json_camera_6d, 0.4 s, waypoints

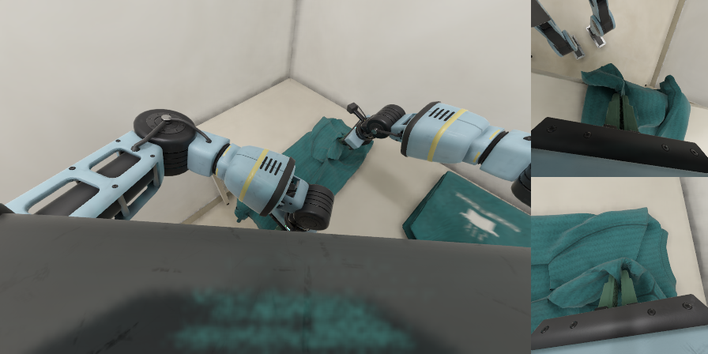R 308 -148 698, -12 2 99, 66 -75 10, 8. L 42 163 529, -27 49 83, -68 -71 20, 3. Base. Camera 1372, 0 -53 -85
{"right": {"position": [0.308, -0.148, 0.698], "rotation": [-0.743, -0.665, -0.075, 0.658, -0.746, 0.100], "gripper": 0.008}, "left": {"position": [0.042, 0.163, 0.529], "rotation": [-0.681, 0.510, -0.525, -0.680, -0.706, 0.197], "gripper": 0.003}, "base": [0.000, 0.000, 0.000]}

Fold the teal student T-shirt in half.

{"right": {"position": [0.304, -0.149, 0.708], "rotation": [-0.742, -0.665, -0.080, 0.658, -0.746, 0.100], "gripper": 0.008}, "left": {"position": [0.039, 0.163, 0.533], "rotation": [-0.681, 0.511, -0.525, -0.680, -0.706, 0.196], "gripper": 0.000}, "base": [0.000, 0.000, 0.000]}
